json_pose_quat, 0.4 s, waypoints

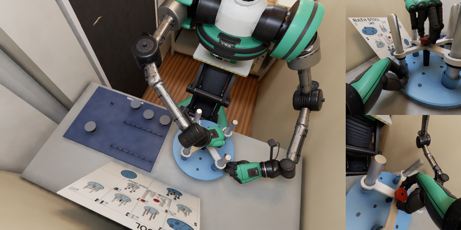R 441 85 132, -1 2 -100, -73 68 2, 37, tips 15 20 124, 24 72 126, 6 71 125, -10 40 60, -21 39 54. L 472 202 38, -13 -55 -83, -74 61 -29, 0, tips 16 -45 123, 23 -51 125, 6 -48 123, -10 -43 56, -22 -42 51. Base. Camera 715 36 804, -42 -17 -89, -43 90 2
{"right": {"position": [0.441, 0.085, 0.132], "rotation": [0.000, -0.397, 0.918, 0.010], "gripper": 0.037, "thumb": [0.015, 0.020, 0.124], "index": [0.024, 0.072, 0.126], "middle": [0.006, 0.071, 0.125], "ring": [-0.010, 0.040, 0.060], "little": [-0.021, 0.039, 0.054]}, "left": {"position": [0.472, 0.202, 0.038], "rotation": [0.172, 0.371, -0.881, 0.238], "gripper": 0.000, "thumb": [0.016, -0.045, 0.123], "index": [0.023, -0.051, 0.125], "middle": [0.006, -0.048, 0.123], "ring": [-0.010, -0.043, 0.056], "little": [-0.022, -0.042, 0.051]}, "base": [0.000, 0.000, 0.000]}

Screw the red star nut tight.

{"right": {"position": [0.442, 0.085, 0.130], "rotation": [-0.007, -0.035, 0.999, 0.011], "gripper": 0.022, "thumb": [0.017, 0.033, 0.122], "index": [0.023, 0.064, 0.125], "middle": [0.006, 0.064, 0.124], "ring": [-0.010, 0.041, 0.057], "little": [-0.021, 0.040, 0.052]}, "left": {"position": [0.471, 0.203, 0.032], "rotation": [0.176, 0.373, -0.881, 0.234], "thumb": [0.018, -0.060, 0.116], "index": [0.021, -0.042, 0.121], "middle": [0.005, -0.042, 0.121], "ring": [-0.010, -0.042, 0.056], "little": [-0.021, -0.041, 0.051]}}
